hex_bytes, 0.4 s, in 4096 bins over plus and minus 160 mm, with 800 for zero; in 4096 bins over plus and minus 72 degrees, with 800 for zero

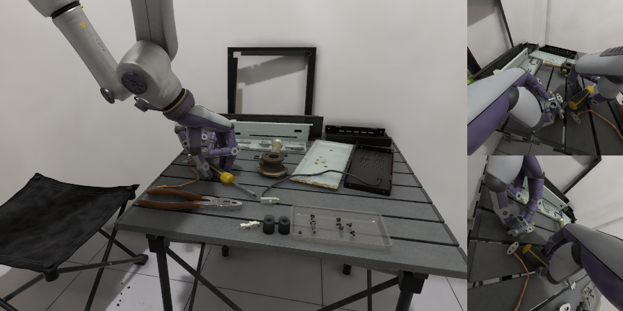R -39 301 608, 16 97 -18, 77 -1 64, 22, tips 17 31 137, 24 70 138, 6 69 138, -11 30 88. L -82 297 710, 19 78 -60, -95 0 -30, 30, tips 17 -29 136, 24 -73 137, 6 -79 137, -11 -28 70. Camera 320, 0 40 91, 100 1 0

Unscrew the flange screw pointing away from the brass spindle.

80A7FE7D5800800800EFF8018287F77FA7DF7FA8007EE7FB8017F07B4800800800800800800DAF8008008008008008007F37F4800800800800
